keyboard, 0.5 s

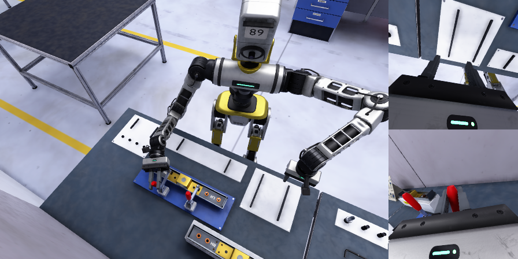R -212 899 339, 1 6 -100, -99 14 -1, 21. L 360 894 342, 1 100 0, -88 0 48, 61. Base. Camera 1067, -4 82 57, 100 5 0

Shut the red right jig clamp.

R> d7 r6 w10 k7 j4 x21
